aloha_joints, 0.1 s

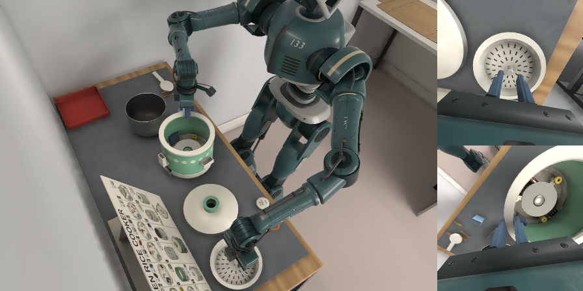R joints 78 26 -79 98 80 -98 101, 446 -75 172, -1 -3 -100, 50 86 -3, 17. L joints 80 48 -101 54 95 -72 5, 552 441 64, 0 0 -100, 0 100 0, 28. Torso joints 449. Base. Camera 806 659 1046, -35 -50 -79, -86 52 5
[1.404, 0.845, -1.756, 0.944, 1.663, -1.260, 0.091, 0.26, 1.361, 0.448, -1.383, 1.715, 1.397, -1.719, 1.767, 0.16, 0.449, 0.000, 0.000, 0.000]

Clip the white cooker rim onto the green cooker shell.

[1.404, 0.844, -1.756, 0.943, 1.663, -1.260, 0.091, 0.26, 1.345, 0.465, -1.380, 1.734, 1.380, -1.691, 1.767, 0.00, 0.449, 0.000, 0.000, 0.000]
